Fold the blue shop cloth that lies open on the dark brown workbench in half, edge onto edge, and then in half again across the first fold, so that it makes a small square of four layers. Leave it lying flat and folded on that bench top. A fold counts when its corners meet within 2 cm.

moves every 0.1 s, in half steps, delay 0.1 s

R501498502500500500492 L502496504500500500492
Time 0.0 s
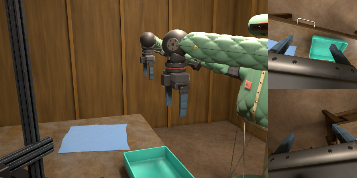C513 R522560589500600500521500402110e567524706 L535561437500600500521500402110e654523395

R493500488500494500500 L489498505500508500500
R477502468500484500481 L471500508500520500481
R459506446500474500500 L453504512500530500500
R447508429500466500486 L439508516500540500486
R441510419500462500500e452506405 L429510518498546501500e424500540
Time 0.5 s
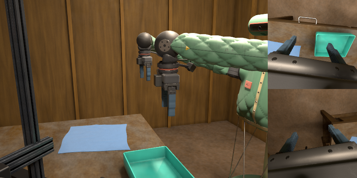C513 R516561580500600500535500406080e562525698 L527562438500600500504500400080e648523398

R437508412498458501487e454506396 L424508520498550501487e419502544
R437510410499456503500e454512389 L424506520499552503500e417504549
R435512411499458503486e459518385 L424510520501552502486e415512550
R434512409499458503500e463518381 L424510520500550500500e415512555
R433514407498456501487e468518377 L422512521498550501487e415512561
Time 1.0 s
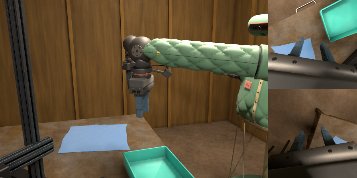C513 R498565555501600500568500427049e551526672 L506566443501600501457501410049e630523408

R435516411498456501500 L424514520499552503500e418516562
R435514411499458503494 L424514520499552503494
R434516409499458503500 L423516518499552503500
R434522409499456503500 L423520518498552501500
R435524411499456503500 L426524519498552501500
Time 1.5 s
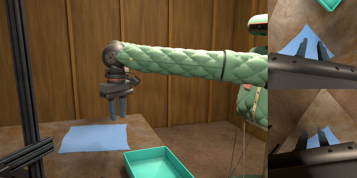C513 R479570530501600500591499460030e545530640 L484571447500600500420500440029e611526422

R435528411499456503500e508528339 L426528521499552503500e417530589
R440534417499458503500e521528338 L434534518499548503500
R448536425499462503500 L444536516499546503500
R462540449499468503500 L461536510498538501500
R477540468499474503500 L479532507498530501500
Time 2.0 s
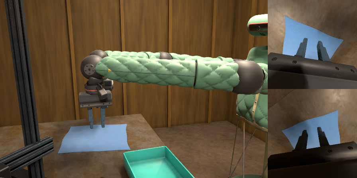C513 R463580507502600501600498497030e548535603 L466581451500600500402500482029e594532440

R489528490500484504500 L492522506498518501500
R499510498
L503496503501502502500
R505496502498500501500
hold
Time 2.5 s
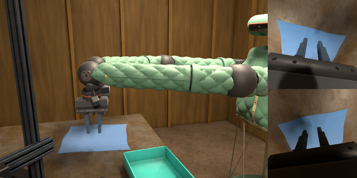C513 R460585504500600500600500507030e550539595 L464585452500600500400500494029e591536443

hold
R501520508 L502516505
R499550513 L501548506498498501500
R497568512 L501568506
R499564507500498500500 L500566504499498498500
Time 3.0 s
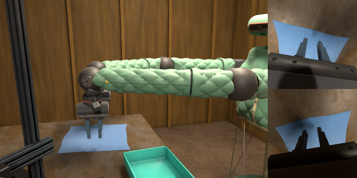C513 R460593505500600500600500507030e549542596 L463593452500600500400499493029e591538443

R504546505 L503544503
R504522505 L504522505
R504508505 L505506502
R504508505500500500492 L503506503500500500492
R503506503
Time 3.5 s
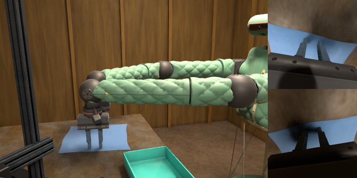C513 R459601505500600500600500508029e548548598 L464601452500600500400500492029e591544442

R502504505500500500490 L501504506500500500490
R502506505500500500492 L502506504500500500490
R502506504500500500490 L503506501500500500490
R503504501500500500493 L503504501500500500491
R502504504500500500495 L502504504500500500495
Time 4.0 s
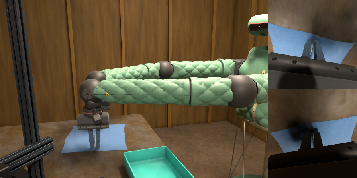C513 R459601505500600500600500508005e548549597 L463601452500600500400500492008e591545442

R502504505
hold
R502502505
hold
hold
R502486504499500503500 L503488503499500503500
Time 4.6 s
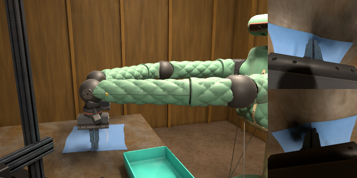C513 R459601505500600500600500508002e548549598 L463601453500600500400500492002e591545442

R502468504499502507500 L502468504498500505500
R502444504498502512500 L501442502498500512500
R500424504499500518500 L499422503499500518500
R495418504499500522500e504466494 L496418502499500522500e506476493
R489420500499500522500e508466488 L490422502499500522500e503480501
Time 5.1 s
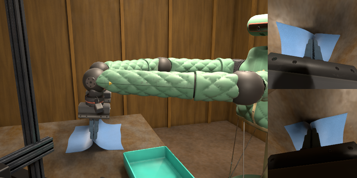C513 R458589506489599499599511507002e547543603 L462589453489599499401489492002e595540438

R481424502499500522500e508472483 L480424500499500522500e500486509
R478434501498500520500e508478479 L477434501499500522500e495490513
R477446501498500520500 L476444500499500522500
R481458502498500520500 L482458499498500520500
R492478501 L492478501
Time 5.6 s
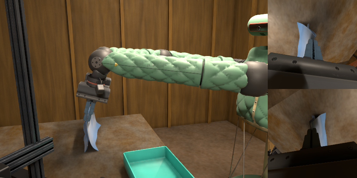C513 R453572505470595498595531507002e548532607 L457573452469595497405469493002e599532434

L499488503
hold
R502498504
hold
hold
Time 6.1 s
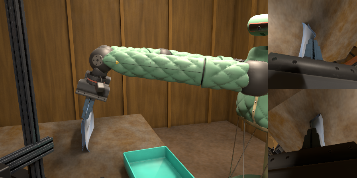C513 R452571505467594498594533507002e548530607 L456571452467594497406466493002e600532433

R504494505 L503494503
R505492507 L504492505
hold
R504496505
hold
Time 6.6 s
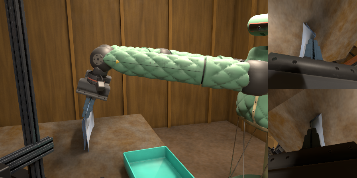C513 R452570506467594498594534507002e548530608 L456570453466594497406466493002e600532433

hold
L503496503
hold
hold
hold
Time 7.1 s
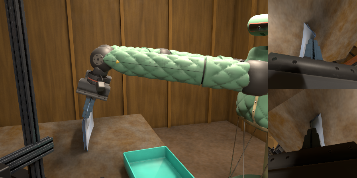C513 R452570506467594498594533507002e548530608 L456570453467594497406466493002e600532433

hold
hold
hold
hold
hold
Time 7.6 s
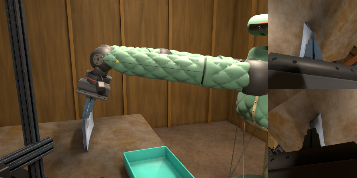C513 R452570506467594498594533507002e548530608 L456570453467594497406466493002e600532433

hold
hold
R518502501499500507500 L518500501499500507500
R535508500499498513500 L535506500499500513500
R548514501498498516500 L548514501500500515500
R554522505498500516500e492510536 L554522505499502518500e547524447
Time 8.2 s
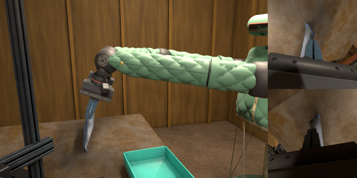C513 R456572505462592497592538507002e547530613 L460572452462592497408462493002e605533427

R558532508499500518500e494510537 L560532507500502520500e553524442
R560534507500500520500e495512533 L560534507500500520500e553530446
R561536506498500520500e494514527 L561538506499500518500
R560536507497500519500 L560536507499500518500
R560538509499500518500 L561538506498500520500
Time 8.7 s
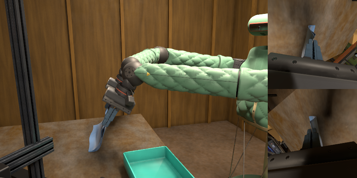C513 R471580506446584496584554506002e545529628 L475580453447584496416446494002e623537410

R560538507499500518500 L562538508498500520500
R560536507497500519500 L561536506500500520500
R562534508498500520500e497512503 L561534506500502520500
R560528507499500518500e498508496 L560530507499502518500
R557524506500500515500 L555524506498500516500
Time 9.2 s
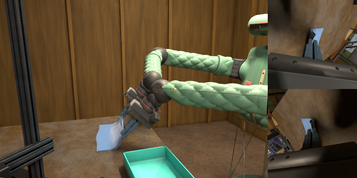C513 R487591508431572494572569505002e545530634 L491591455431573495428431494002e641546397

R549520507499500513500 L548520505497500514500e532520484
R538512507498500512520 L539512505498500512520
R521504504 L524502505501500506500
R508500503501500502500
hold
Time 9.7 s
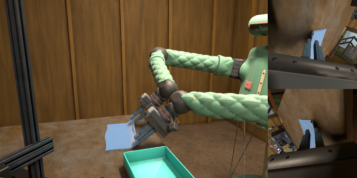C513 R498596509424564494564577505023e545531635 L502596456423564494436423495021e651550392

R501496502
hold
hold
hold
hold
hold
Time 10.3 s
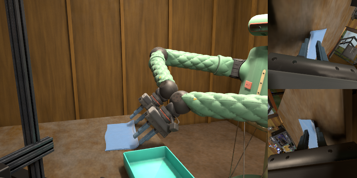C513 R498596508423564494564577505022e545531635 L502596456424564494436423495022e652550392

R501498502 L499498503
R499498503
L499498503
hold
hold
hold
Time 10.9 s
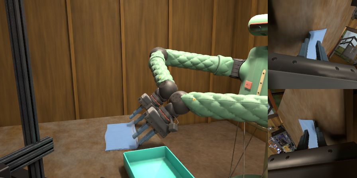C513 R498596509423564494564577505022e545531635 L502596456424564494436423495022e651550392

R523490503 L523488503
R543482503497504499504 L544480505
R541472499492518492500e500498476 L546468500501500497500
R525470493486534482507e499504459 L536462493500500491503
R510470478481546476500 L530458483500500489500
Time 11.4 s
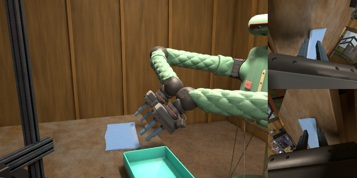C513 R505592508426567498567574496032e545529634 L510591455424565494435424495022e656549390

R498474466478552475507 L528456475501500487500
R490476461477554473500 L529450466501500487500
R487478460475554474505 L526450465501500487503
R482482460475554474500e505534426 L523452464501500487500
R478484459475556474506 L522452460501500487500
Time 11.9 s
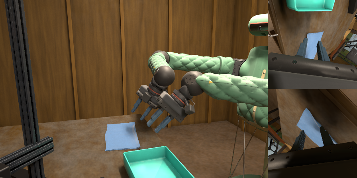C513 R503586498448585513569550448044e545535619 L517580447433574495426433494028e663544388

R476486460477556473500 L520452456501500487500
R474490461477554473500 L518456457501500487500
R472494462475554474500 L516454456501500487500e499484503
R471496464475554474500 L514456457501500487500e497482503
R472500471477550477500 L511458456499500487500
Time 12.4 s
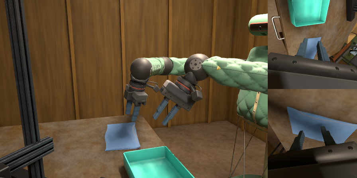C513 R495584487480597512540519410050e547543601 L521569434443582496418442494028e668540387

R474502474480546478500 L508466457500500489500
R478504484484536483500 L499480468500500491500
R485506491488526488500e513514464 L493492479499500494500
R491504500493514494500 L494496492
hold
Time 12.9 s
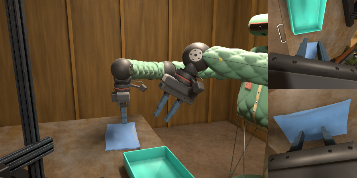C513 R489586481500600501508501400050e550549592 L521563425450586496414450494028e668537388

hold
R503494501
R501502502 L501498502
R495528502 L501498502
R489552500498498501500
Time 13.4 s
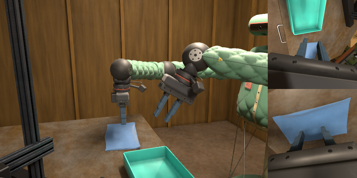C513 R489587481500600500507500400050e550549591 L521564425450586496414450494028e667537388

R494562501
R498552501
R501532502
R503516503
R503506503
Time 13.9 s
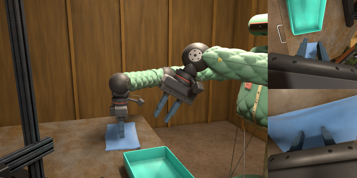C513 R487601481500600500508500400050e550557591 L521564425450586496414450494028e668537388

R502506504501500502492
R503506503
R505506502500500500492
R503504503
R501504502500500500492
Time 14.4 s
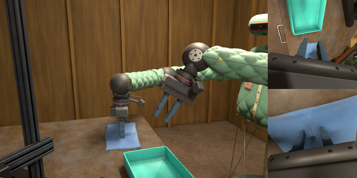C513 R487601481499600500508500400042e550557592 L521564425450586496414449494028e667537388

R502504504
R503504503500500500492
hold
R501504502499500498492
R499502503
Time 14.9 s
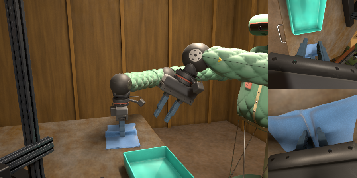C513 R487601481499600500508500400019e550557592 L521564425450586496414450494028e667537388

R502502504500500500492
R502502504
R502502504500500500495
hold
R503502501500500500497
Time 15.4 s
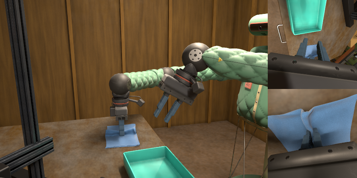C513 R487601481500600500508500400008e550557591 L521564425450586496414449494028e667537388

hold
R503502503500500500497
hold
hold
hold
R502502504500500500509
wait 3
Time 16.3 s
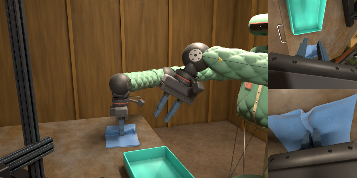C513 R487601481499600500508500400015e550557591 L521564425450586496414449494028e667537388

R503502503500500500511
hold
R505502502500500500512
R505500502
R501500502500500500512
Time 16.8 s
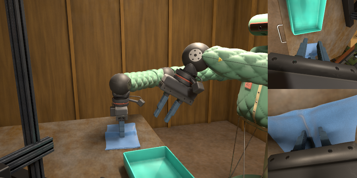C513 R487601481499600500508500400038e550558591 L521564425450586496414449494028e667537388

R502500504
R506500504
hold
hold
hold
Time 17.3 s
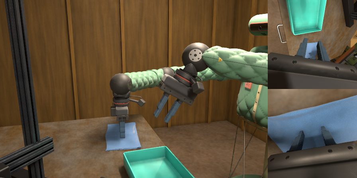C513 R487601481499600500508500400050e550558592 L521564425450586496414450494028e667537388

R503490503
R502486504
R501488506
R501494508
R501496508
hold
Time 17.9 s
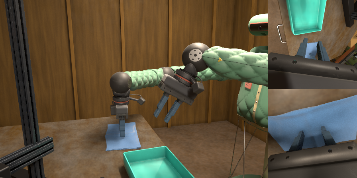C513 R487600481499600500508500400050e549557592 L521564425450586496414450494028e667537388

hold
hold
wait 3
R503498503499502498500
hold
R503500501
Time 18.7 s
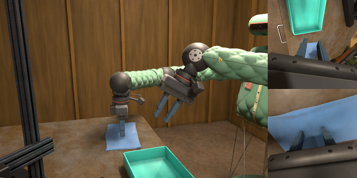C513 R487600482500600500507500400050e549557593 L521564425450586496414449494028e668537388

R503504501
R503508503
R502508504
R502508504500500500492
R503508503
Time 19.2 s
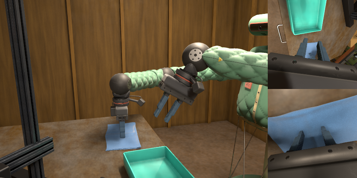C513 R487601482500600500508500400050e549558593 L521563425450586496414449494028e668537388

R505506502500500500492
R503506503500500500492
R501506502
R502506504500500500492
R503504503
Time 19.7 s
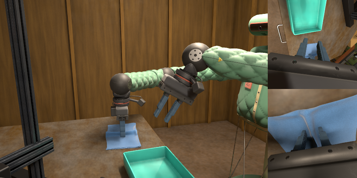C513 R488601481500600500508500400028e549558592 L521564425450586496414449494028e667537388

R503504503500500500492
R502504504
R500504504499500498492
hold
R502504504500500500495
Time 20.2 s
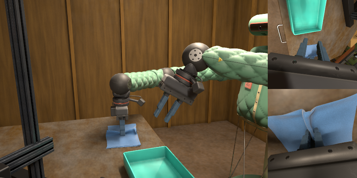C513 R488601482500600499508499400013e549558592 L521564425450586496414449494028e667537388

hold
R502504504500500500496
hold
R502504504500500500497
R503494503
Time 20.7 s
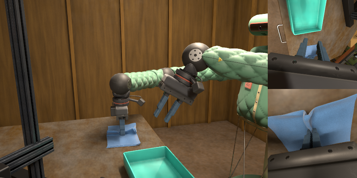C513 R488601482500600499508499400003e549558593 L521564425450586496414449494028e667537388

R503484503
R502468499501500502500
R502446495
R504428489
R506420478
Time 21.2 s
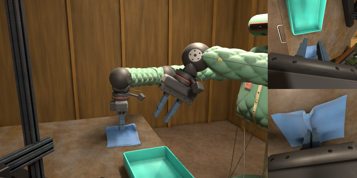C513 R487593480500600500508500400003e550555591 L521564425450586496414450494028e668537388

R507426466
R507434456
R507446451
R507460456
R508474468
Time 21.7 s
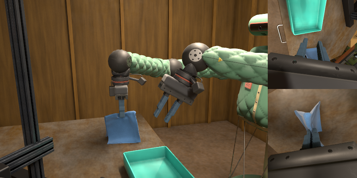C513 R488576469500600500508500400003e557544576 L521564425450586496414450494028e667537388

R507486486500500500500
hold
hold
L502496504
hold
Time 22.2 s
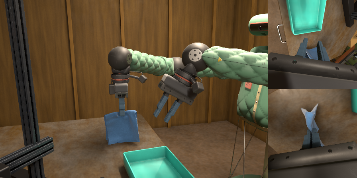C513 R489574466500600500508500400003e561541569 L521564425450586496414450494028e667537388

hold
hold
R504496505
L502496504
hold
hold
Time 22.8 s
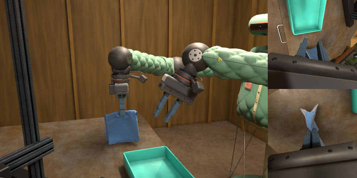C513 R489574465500600500508500400003e561541568 L521564425450586496414450494028e667537388

L501496502
hold
R502498505
R501494517e511498484
R500492530498498501500e494500507
R498494546
R498502555
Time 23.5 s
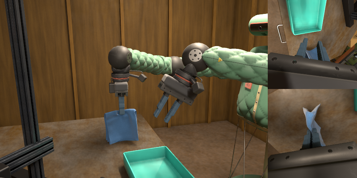C513 R488573469499600500508500400003e559540573 L521564425450586496414449494028e667537388

R498508560497500499500
R499512562490500498500
R499518562480500498500
R497522563468500497500e465560605
R497524558463500496500e473566603 Le488502503
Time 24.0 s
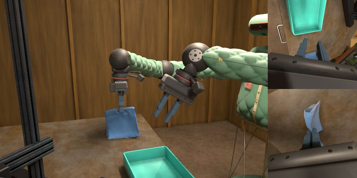C513 R487578485500599489508489401003e548548597 L521564425450586496414449494028e667537388

R497526558461500495500e480576605
R498530555461500495500
R497532554461500495500
R498532551463498496500
R499534553463498496500
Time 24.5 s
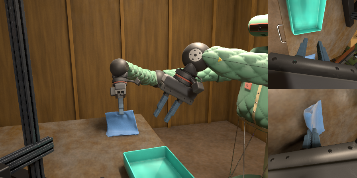C513 R486586500503590456507456411003e543568629 L521563425450586496414449494028e668538388

R498534551463500496500
R497530547466500497500
R498524540471500498500
R499516533477500497519
R500508520487500499500
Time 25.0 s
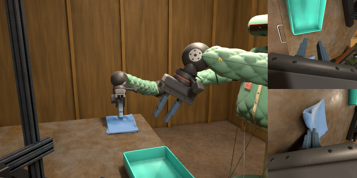C513 R485595512505572431506431428003e547590651 L521563425450586496414449494028e668538388

hold
hold
hold
hold
R502496504
R502496505
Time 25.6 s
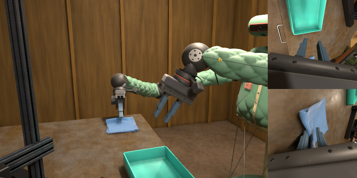C513 R485596514505570428506428431022e549594654 L521564425450586496414450494028e668538388

R501490522
R500480539500500500510
R500466550506500499500e500478520
R506454548513500501523e493456514
R513438549519500503500e488440512
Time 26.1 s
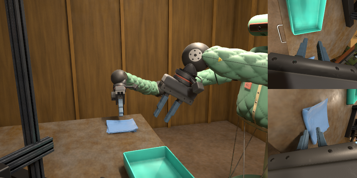C513 R484591522505572431506430428034e549592659 L521563425450586496414450494028e668537388

R519436548522500501515
R520426550522500501500
R523424549524500500500
R529426546524500500500
R532428543522500501500
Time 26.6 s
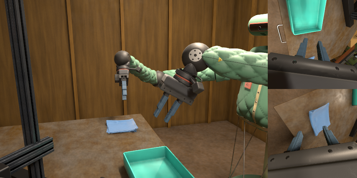C513 R490573534504585447507447416060e547575665 L521564425450586496414450494028e668537388

R529444527518498501500
R524466509513498501500
R513488501
hold
R502498504
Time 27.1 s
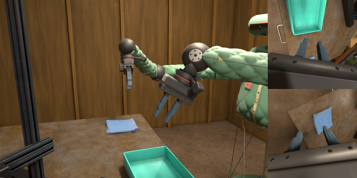C513 R495563539503591458508458410060e546564665 L521564425450586496414450494028e668537388

hold
hold
hold
R503498501
R504498498
hold
